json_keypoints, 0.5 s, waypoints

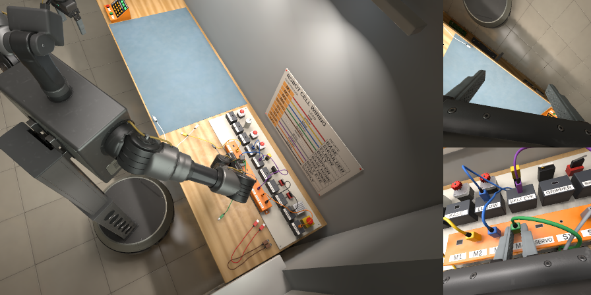R 501 -468 67, 66 -34 -67, -45 -89 0, 15. L 366 438 513, 0 0 -100, 0 100 0, 110. Base. Camera -103 -585 1360, 42 18 -89, 59 -80 11
{"right": {"points": [421.4, -427.6, 146.9, 509.1, -452.7, 67.0, 493.3, -483.8, 67.0]}, "left": {"points": [365.3, 438.1, 632.8, 365.4, 502.8, 512.7, 365.6, 372.8, 512.9]}, "base": [0.0, 0.0, 0.000]}

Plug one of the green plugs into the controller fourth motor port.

{"right": {"points": [422.8, -428.7, 150.5, 506.0, -459.4, 69.0, 496.8, -477.6, 69.0]}, "left": {"points": [367.8, 435.7, 633.4, 367.7, 500.7, 513.4, 367.9, 370.7, 513.4]}, "base": [0.2, -0.1, 0.000]}
